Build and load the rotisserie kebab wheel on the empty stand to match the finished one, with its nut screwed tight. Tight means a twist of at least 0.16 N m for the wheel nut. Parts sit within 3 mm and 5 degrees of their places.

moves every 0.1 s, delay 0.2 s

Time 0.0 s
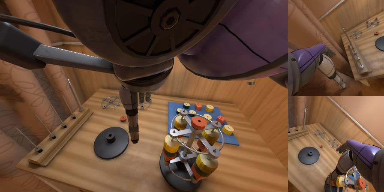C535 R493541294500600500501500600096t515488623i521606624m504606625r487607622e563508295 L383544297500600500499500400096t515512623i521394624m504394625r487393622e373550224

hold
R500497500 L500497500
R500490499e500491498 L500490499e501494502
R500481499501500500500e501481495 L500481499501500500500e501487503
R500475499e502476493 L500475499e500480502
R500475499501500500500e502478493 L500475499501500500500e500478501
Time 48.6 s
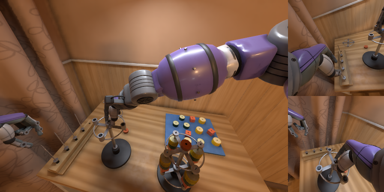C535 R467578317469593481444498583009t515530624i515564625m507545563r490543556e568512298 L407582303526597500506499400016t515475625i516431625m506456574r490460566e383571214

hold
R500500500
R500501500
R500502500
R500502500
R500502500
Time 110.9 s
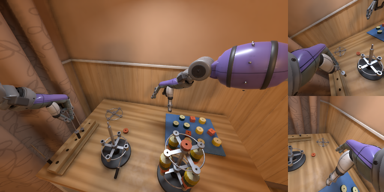C535 R521579347478597486448501585096t515488623i524604625m506606625r490540566e597515283 L432576319515599496478500402000t515460624i516446625m506455563r490457555e375528236

L530499489499513499500
L530499490500513499500
L529500490500513499500
L529500491500513500500
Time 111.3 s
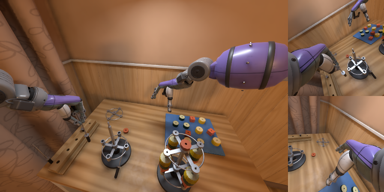C535 R521579348478597486448500585096t515488623i524604625m506606625r490540566e597515284 L445575315514599494459500409000t515460624i516446625m506455563r490457555e377519241

L527500492500513500500
L528500492500513499500
L529501493500513499500
L530501495500513499500
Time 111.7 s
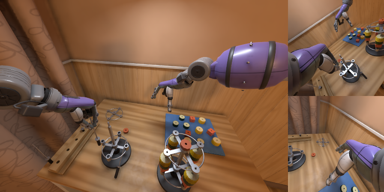C535 R521579348478597486448500585096t515488623i524604625m506606625r490540566e597515284 L458576311512599491442500419000t515460624i516446625m506455563r490457555e382510249

L532501498500512499500
L531503504500510499500
L528505509500508500500
L523505511501506499500
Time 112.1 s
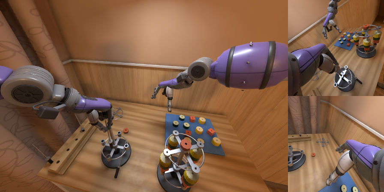C535 R521579348478597486448500585096t515488623i524604625m506606625r490540566e597515284 L472576310511599489428500431000t515460624i516446625m506455563r490457555e390503260

L519505511501504499500
L512508507
L506511504500501499500
L502510502
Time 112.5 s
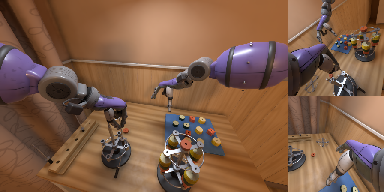C535 R521579348478597486448500585096t515488623i524604625m506606625r490540566e597515284 L480579314510599488424500436000t515460624i516446625m506455563r490457555e398501270

L500508501
hold
L500501500
hold
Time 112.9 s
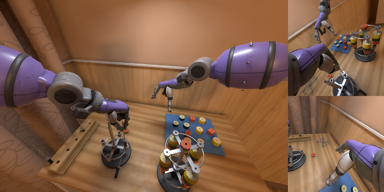C535 R521579348478597486448500585096t515488623i524604625m506606625r490540566e597515284 L481583314511599488423501436000t515460624i516446625m506455563r490457555e399502272

hold
L499501500501500500500
L499503501502500499500
L500503501
